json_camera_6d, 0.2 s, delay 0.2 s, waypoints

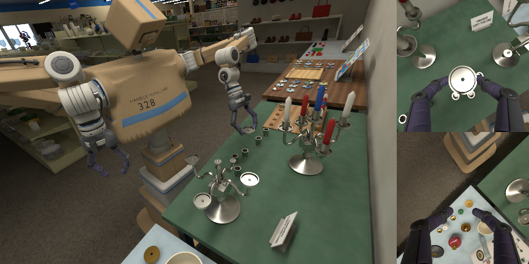R -255 120 580, 13 84 52, 98 -18 5, 36, tips 0 -27 146, 0 26 146. L 205 -12 797, 34 94 7, -88 35 -33, 47, tips 0 32 146, 0 -32 146. Base. Camera 637, -12 -84 -53
{"right": {"position": [-0.255, 0.120, 0.580], "rotation": [-0.132, -0.510, 0.850, 0.983, -0.177, 0.046], "gripper": 0.036, "thumb": [0.000, -0.027, 0.146], "index": [0.000, 0.026, 0.146]}, "left": {"position": [0.205, -0.012, 0.797], "rotation": [0.331, -0.050, -0.942, -0.880, 0.345, -0.327], "gripper": 0.047, "thumb": [0.000, 0.032, 0.146], "index": [0.000, -0.032, 0.146]}, "base": [0.000, 0.000, 0.000]}

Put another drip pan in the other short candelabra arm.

{"right": {"position": [-0.255, 0.121, 0.580], "rotation": [-0.131, -0.512, 0.849, 0.984, -0.174, 0.046], "gripper": 0.036, "thumb": [0.000, -0.027, 0.146], "index": [0.000, 0.027, 0.146]}, "left": {"position": [0.160, 0.026, 0.742], "rotation": [0.203, -0.013, -0.979, -0.941, 0.272, -0.199], "gripper": 0.032, "thumb": [0.000, 0.023, 0.144], "index": [0.000, -0.019, 0.143]}, "base": [0.000, 0.000, 0.000]}
